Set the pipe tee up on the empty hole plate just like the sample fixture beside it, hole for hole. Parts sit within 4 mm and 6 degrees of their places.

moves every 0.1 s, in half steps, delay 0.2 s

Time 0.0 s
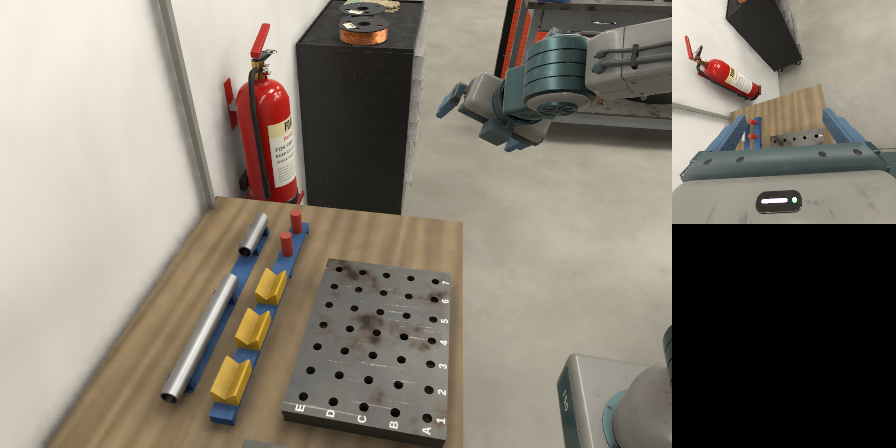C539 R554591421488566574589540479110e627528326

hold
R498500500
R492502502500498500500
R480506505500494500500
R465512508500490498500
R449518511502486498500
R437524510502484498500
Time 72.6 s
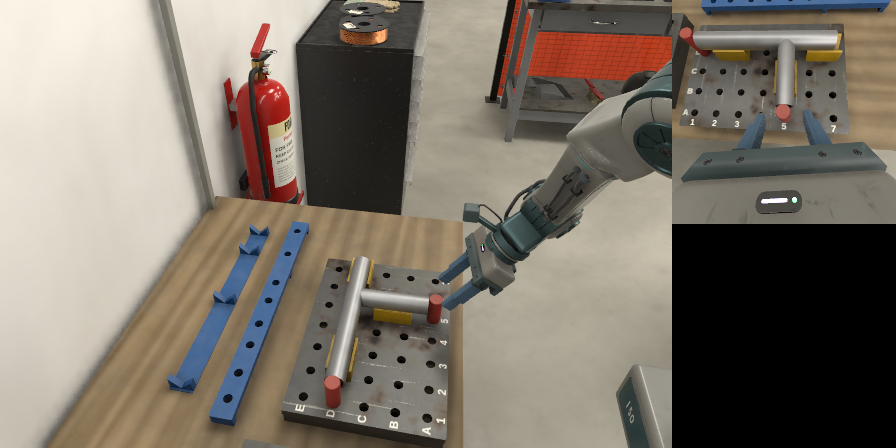C539 R546659398441581504508500600053e575546340

R512440499500500500503
R508458500
R506470500
R504480500
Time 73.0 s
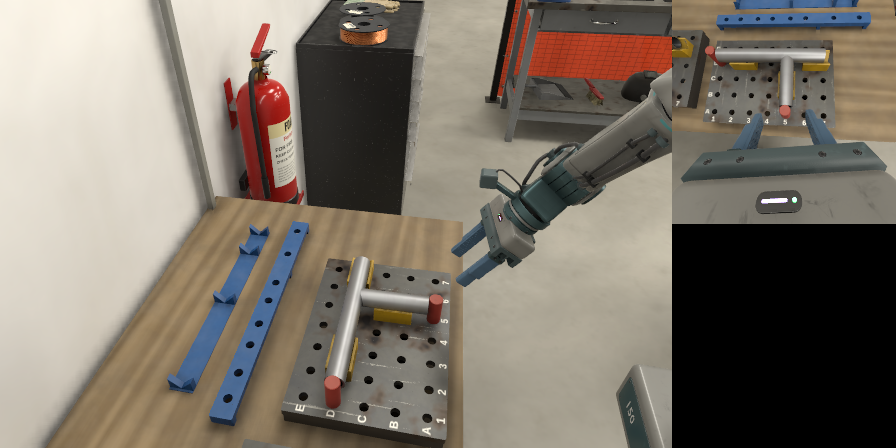C539 R549643398441581505508500600061e591536333

R502488500
R500494500
R500498500
hold
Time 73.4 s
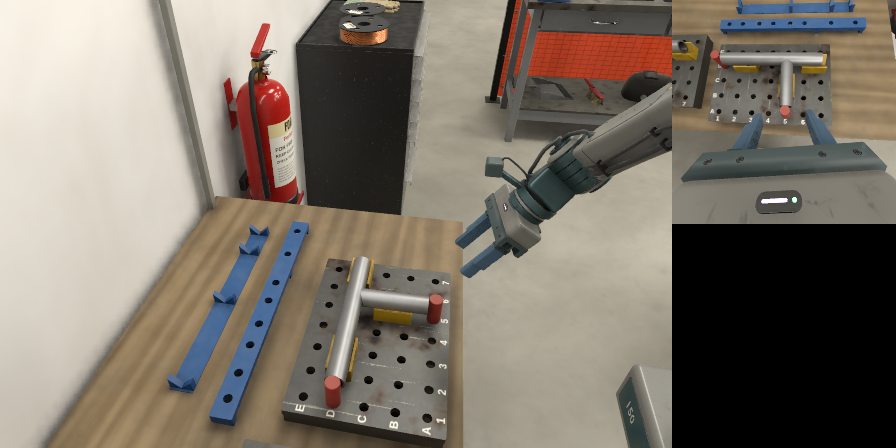C539 R550640398441581505508500600061e597533332

hold
hold
hold
hold
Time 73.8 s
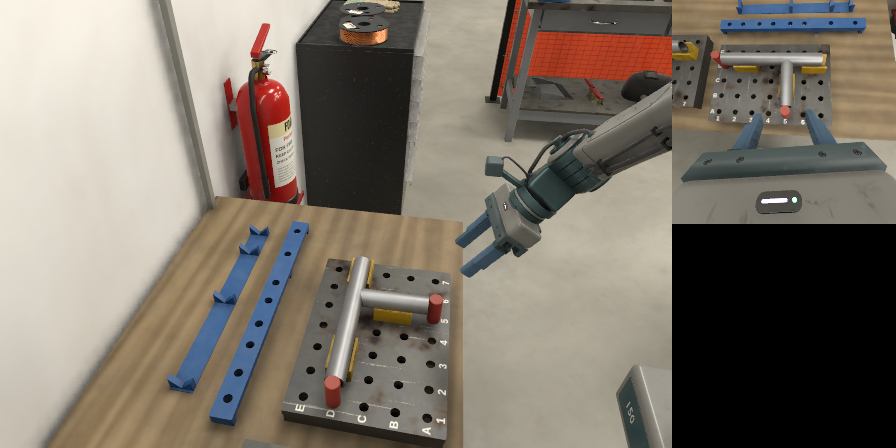C539 R550639398441581505508500600061e597533332

hold
hold
hold
hold
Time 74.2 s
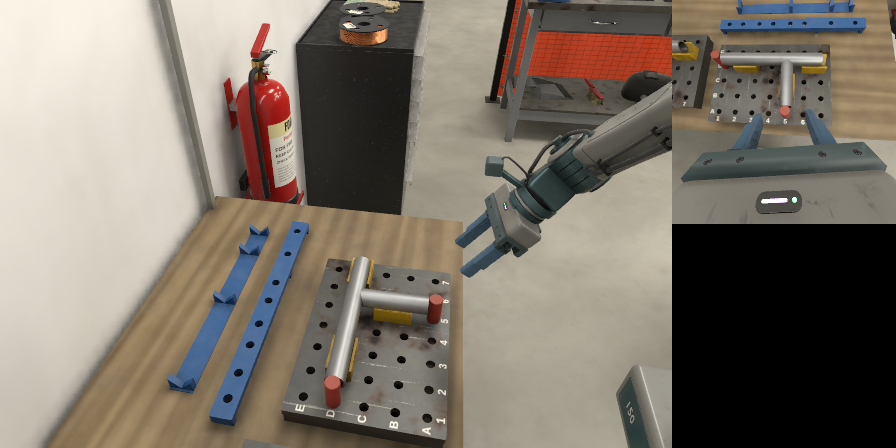C539 R550639398441581505508500600061e597533332

done
